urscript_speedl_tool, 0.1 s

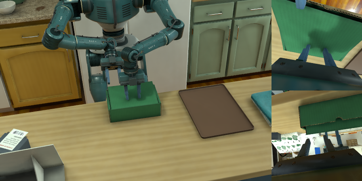R -144 950 1388, 13 48 -87, 98 7 18, 45. L -54 977 1296, 3 99 -14, 99 0 17, 45. Base. Camera 1938, -3 59 81, 100 4 0

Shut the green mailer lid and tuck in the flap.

speedl(in_tool([-0.046, -0.279, 0.102, 0.24, 0.13, -0.91]), a=5) # right
rq_move(151) # right
speedl(in_tool([0.010, 0.000, 0.014, 0.00, 0.00, 0.00]), a=5) # left
rq_move(150) # left
set_base([0.000, 0.000, 0.00])
